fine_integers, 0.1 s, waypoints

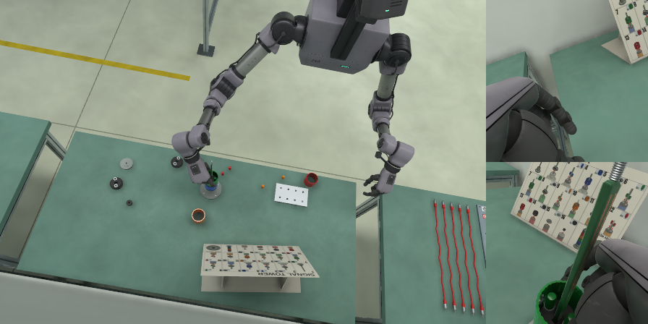R 547 -402 152, -17 32 -93, 91 40 -3, 38, tips 15 9 124, 24 81 126, 5 45 63, -12 43 56, -28 40 51. L 469 279 160, -1 -30 -95, -99 -10 4, 14, tips 15 -26 125, 22 -67 126, 5 -43 74, -11 -40 66, -27 -37 59. Base. Camera 1042 -317 1452, -42 3 -91, -15 98 10
54743,-40160,15236,-15367,-23467,-2567,3839,1513,927,12444,2354,8070,12590,500,4463,6299,-1176,4271,5577,-2781,4048,5108,46919,27894,15974,21497,-19371,2933,1405,1517,-2612,12455,2225,-6704,12565,500,-4330,7397,-1130,-4007,6609,-2699,-3729,5899,0,0,0

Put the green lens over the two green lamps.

55172,-40978,16635,-15229,-23438,-2574,4919,1513,127,12444,2454,8970,12590,500,4363,6999,-1176,4071,6177,-2781,3948,5508,46941,27857,15922,21496,-19371,2936,1415,1526,-2606,12457,2250,-6707,12564,500,-4331,7408,-1140,-4045,6605,-2726,-3722,5908,9,-4,-1
